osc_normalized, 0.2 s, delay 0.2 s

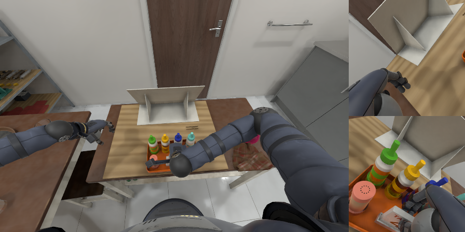R 363 -24 96, -2 3 -100, 100 -5 -2, 7, tips 15 36 125, 24 57 125, 6 58 125, -10 43 56, -22 41 51. L 480 301 151, 0 0 -100, -92 39 0, 59, tips 15 -10 125, 24 -84 125, 7 -84 126, -10 -40 66, -22 -39 60. Base. Camera 127 -7 703, 63 -6 -77, -9 -100 0

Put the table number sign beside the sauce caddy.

[0.000, 0.001, -0.028, 0.000, 0.000, 0.000, 1.00, 0.000, 0.000, 0.000, 0.000, 0.000, 0.000, 0.000, 0.000, 0.000, 0.000, 0.000, 0.000, 0.000, 0.000, 0.000, 0.000, 0.000, 0.000, 0.000, 0.000, 0.000, -0.24, 0.000, 0.000, 0.000, 0.000, 0.000, 0.000, 0.000, 0.000, 0.000, 0.000, 0.000, 0.000, 0.000, 0.000, 0.000, 0.000, 0.000, 0.000]
